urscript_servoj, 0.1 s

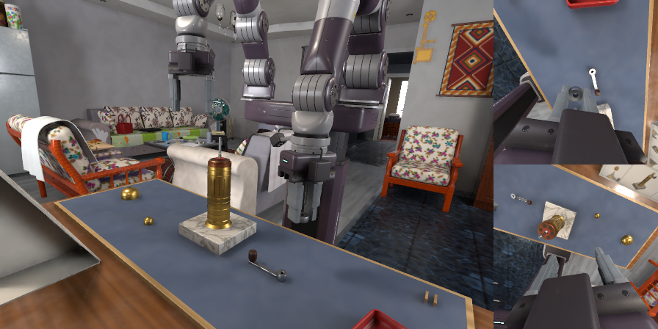R joints -13 34 -3 102 1 47 -17, 475 -75 321, 1 1 -100, 49 -87 0, 72. L joints 4 40 30 88 -2 23 59, 463 229 135, 0 0 -100, 87 -49 0, 27. Torso joints 806. Base. Camera 894 413 344, -78 -58 -25, -61 79 5
servoj([-0.2291, 0.5878, -0.0511, 1.7754, 0.0248, 0.8179, -0.2989]) # right
rq_move(61) # right
servoj([0.0634, 0.6896, 0.5189, 1.5274, -0.0421, 0.3993, 1.0349]) # left
rq_move(183) # left
set_torso([0.806])
set_base([0.000, 0.000, 0.0000])

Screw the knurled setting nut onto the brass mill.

servoj([-0.0955, 0.5731, -0.0339, 1.7937, 0.0172, 0.8028, -0.4267]) # right
servoj([0.0038, 0.6298, 0.5016, 1.5590, -0.0239, 0.4482, 1.2430]) # left
rq_move(204) # left
set_base([0.000, 0.000, 0.0001])
